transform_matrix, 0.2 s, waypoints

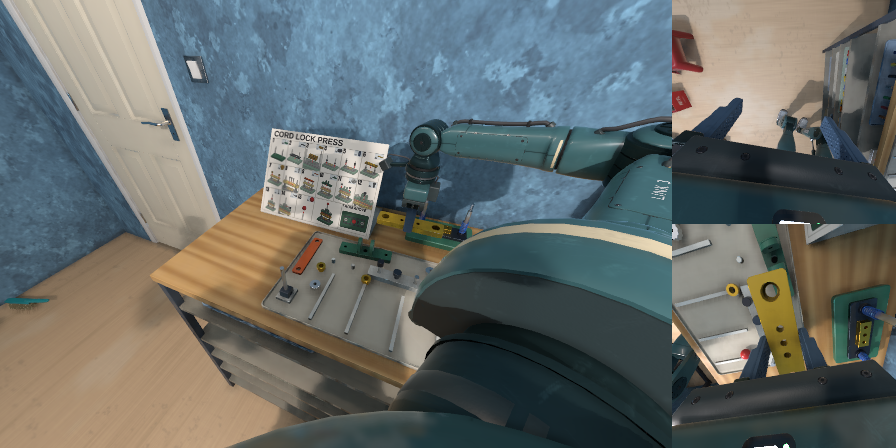R 331 -520 981, 0 1 -100, 43 -90 -1, 40. L 365 301 1076, 17 3 -98, 17 -99 0, 110. Base. Head -42 38. Camera 93 -58 1356, 58 -53 -62, -67 -74 0
right matrix: 0.902 0.431 -0.001 0.331 0.431 -0.902 0.007 -0.520 0.002 -0.007 -1.000 0.981; gripper: 0.040
left matrix: 0.971 0.169 0.170 0.365 0.167 -0.986 0.030 0.301 0.173 -0.001 -0.985 1.076; gripper: 0.110
base: 0.000 0.000 0.000
head: -0.734 0.666

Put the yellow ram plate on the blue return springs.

right matrix: 0.903 0.430 -0.002 0.330 0.430 -0.903 0.001 -0.563 -0.001 -0.002 -1.000 0.991; gripper: 0.030
head: -0.732 0.666
